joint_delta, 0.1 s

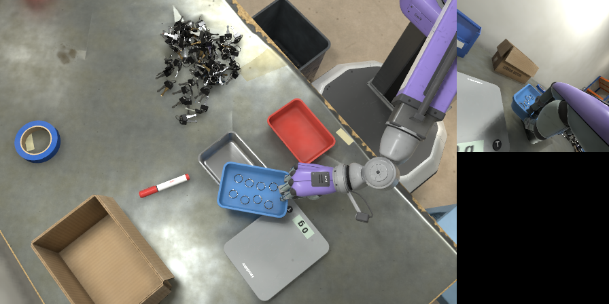R joints -24 68 27 -70 -56 97, 637 92 100, 33 -26 -91, 72 -55 42, 0, tips 16 40 122, 23 55 121, 8 52 122, -8 29 64, -17 31 57. Torso joints 703. Camera 913 213 1196, -20 -25 -95, -80 60 1

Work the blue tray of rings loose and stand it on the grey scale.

R511493498474596475500t501513495i499496499m497490494r500500499l500500501
